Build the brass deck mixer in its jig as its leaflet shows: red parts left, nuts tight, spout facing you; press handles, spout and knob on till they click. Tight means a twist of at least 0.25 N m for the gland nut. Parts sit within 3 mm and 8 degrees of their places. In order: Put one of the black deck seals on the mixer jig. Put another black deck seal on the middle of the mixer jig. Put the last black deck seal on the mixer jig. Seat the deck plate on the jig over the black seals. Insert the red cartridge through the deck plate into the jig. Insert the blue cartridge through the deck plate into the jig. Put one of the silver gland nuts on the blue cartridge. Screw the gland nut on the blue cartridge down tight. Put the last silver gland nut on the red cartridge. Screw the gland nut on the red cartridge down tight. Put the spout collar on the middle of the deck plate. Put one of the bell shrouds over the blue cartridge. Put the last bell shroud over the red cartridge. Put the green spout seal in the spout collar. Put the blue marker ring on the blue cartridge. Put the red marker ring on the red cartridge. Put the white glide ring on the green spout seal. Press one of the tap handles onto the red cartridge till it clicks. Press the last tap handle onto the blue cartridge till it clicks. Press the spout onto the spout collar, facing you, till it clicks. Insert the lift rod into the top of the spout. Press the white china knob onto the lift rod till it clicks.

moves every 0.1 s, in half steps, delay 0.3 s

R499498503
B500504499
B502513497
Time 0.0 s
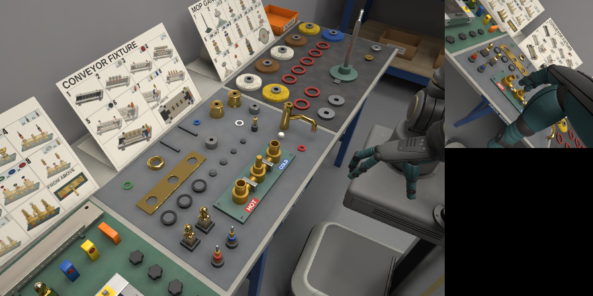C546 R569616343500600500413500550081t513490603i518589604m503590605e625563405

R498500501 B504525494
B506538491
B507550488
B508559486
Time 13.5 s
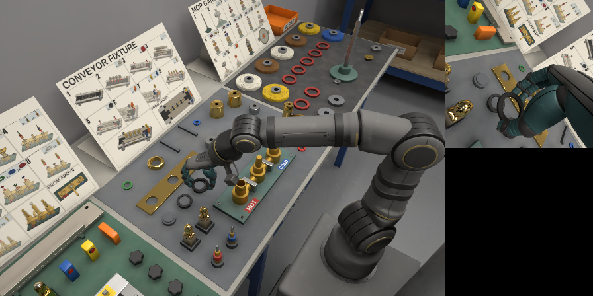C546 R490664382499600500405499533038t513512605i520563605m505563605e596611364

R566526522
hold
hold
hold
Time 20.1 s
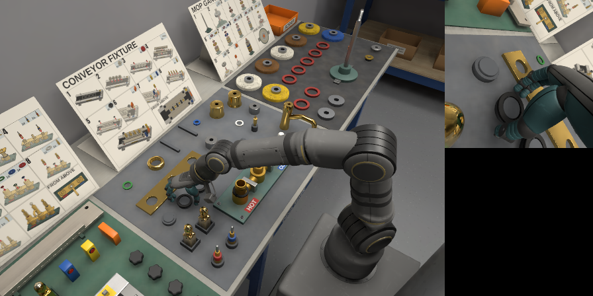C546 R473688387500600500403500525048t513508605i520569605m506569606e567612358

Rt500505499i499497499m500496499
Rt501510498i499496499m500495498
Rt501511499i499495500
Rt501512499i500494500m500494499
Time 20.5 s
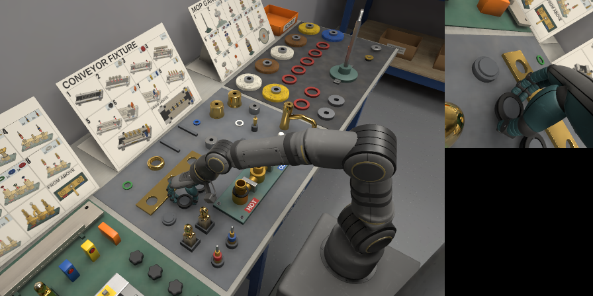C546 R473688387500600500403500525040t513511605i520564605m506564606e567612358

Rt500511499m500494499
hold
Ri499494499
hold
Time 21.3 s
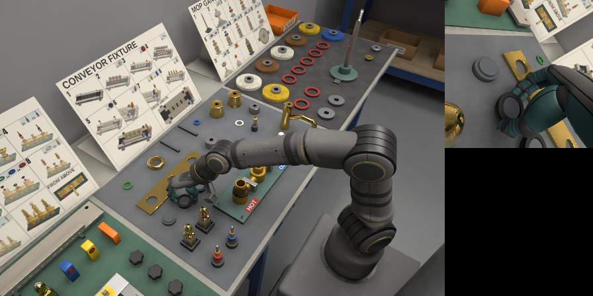C546 R473688387500600500403500525038t513513605i520563606m506563606e567612358

R566420529498510501500
R593422538498516501500
R608422547500518500500
R616424550500520500500
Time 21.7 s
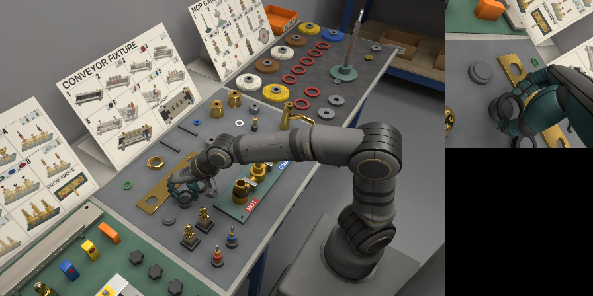C546 R475681388500600500404500526038t513513605i520563605m506563606e574610360

R619424551501520497500
R619424551501520497500
R619430551501520497500e608530509
R616454550499518498500
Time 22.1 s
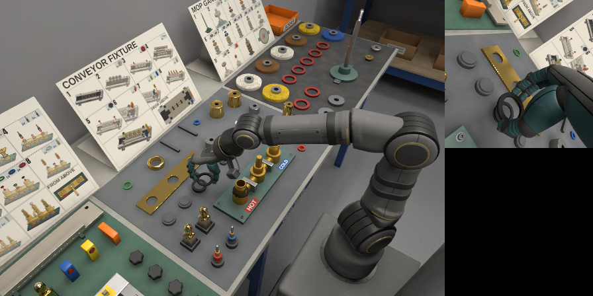C546 R491669394499600500406499535038t513513605i520563605m506563606e594611365

R613486549499518498500
R604516544499516498500
R588532536499514498500
R560530525
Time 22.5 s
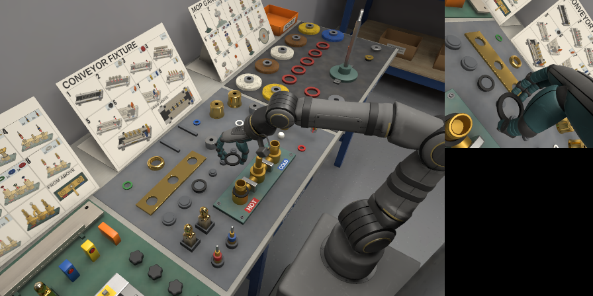C546 R510659402499600500410499544038t513513605i520563605m506563606e610616366

hold
hold
hold
hold
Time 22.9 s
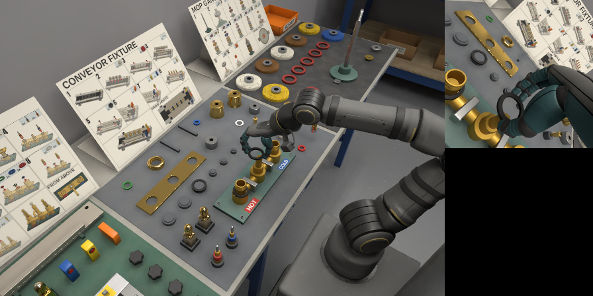C546 R523663407499600500414499551038t513513605i520563605m506563606e619620364

hold
hold
R498500501500502500500
hold
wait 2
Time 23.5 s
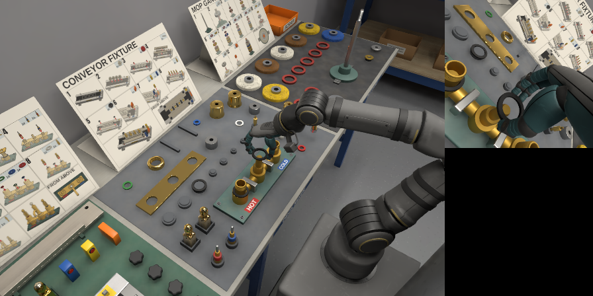C546 R524663407500600499414500551038t513513605i520563605m506563606e619620363

R498510501
R498522501
R498544501
R498558501502500499500
R498556501
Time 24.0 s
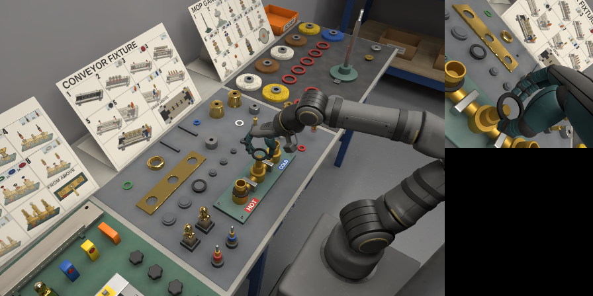C546 R524664407500600500414500552038t513513605i520563605m506563606e619620363

R501544502
R501528502
R501520502
R498516501
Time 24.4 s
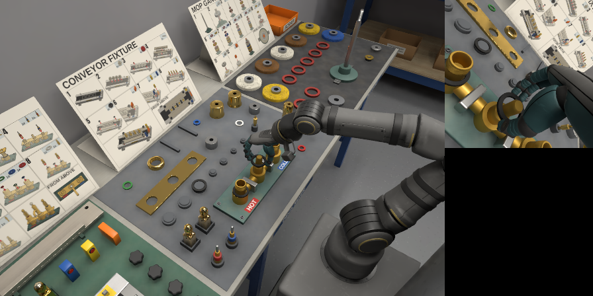C546 R524672407500600500414500552038t513513605i520563605m506563606e618619362

R498518501
R498524501
R498530501
R500526500
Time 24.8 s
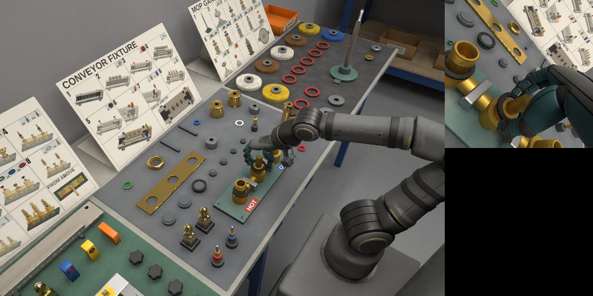C546 R524675407500600500414500552038t513513605i520563605m506563606e618619362

hold
R501506502
hold
hold
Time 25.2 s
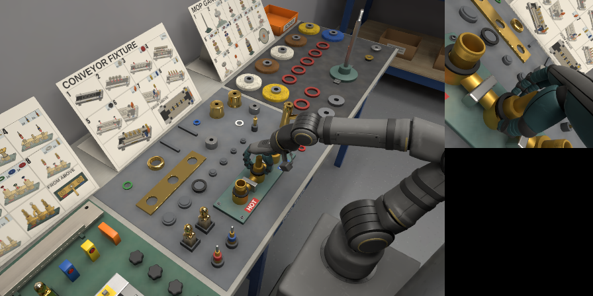C546 R524679407500600500414500552038t513513605i520563605m506563606e617618362

Rt500506499i500497499m500497499
Rt499500500i500499500m500499500
Rt500499500i500501500m500501500
Rt500498500i500502500m500502500
Rt500498500i500503500m500503500
Rt500497500i500503500m500503500
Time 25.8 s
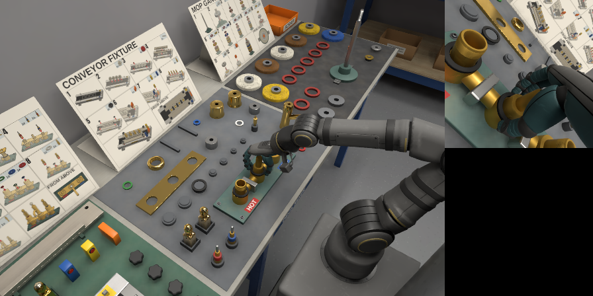C546 R524680407500600500414500552041t513511605i520565605m506564606e617618362

Rt500494500i500507500m500507500
Rt500497500
hold
hold
hold
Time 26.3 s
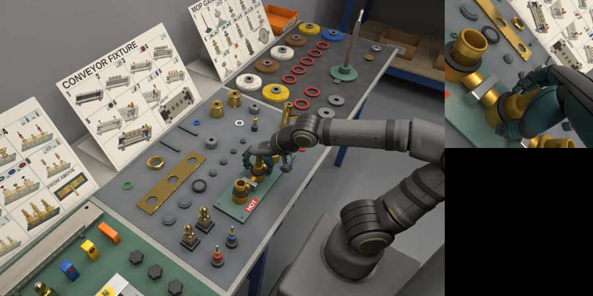C546 R524680407500600500414500552052t513506605i520571605m506570606e617618362

hold
R498472501t500499500i500501500m500502500e509506509
R496440502
R484404499500498500500
R469388495498496501500t500499500
R452394492500494500500
